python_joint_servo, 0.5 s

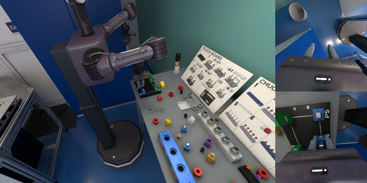R joints 99 7 -114 114 -66 -1 104, 319 16 43, 0 0 -100, -100 -2 0, 27. L joints 115 3 106 108 65 19 -48, 322 534 142, -1 0 -100, -43 -90 0, 46. Torso joints 787. Base. Camera 180 -795 707, 10 74 -66, 97 -22 -11
right.servo_j([1.722, 0.122, -1.985, 1.991, -1.143, -0.020, 1.812])
right.gripper.move(0.027)
left.servo_j([2.007, 0.053, 1.849, 1.890, 1.143, 0.327, -0.830])
left.gripper.move(0.046)
torso.move(0.787)
base.move(0.000, 0.000, 0.000)

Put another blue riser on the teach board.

right.servo_j([1.700, 0.114, -2.004, 1.977, -1.134, -0.046, 1.808])
right.gripper.move(0.000)
left.servo_j([2.008, 0.052, 1.849, 1.892, 1.143, 0.327, -0.830])
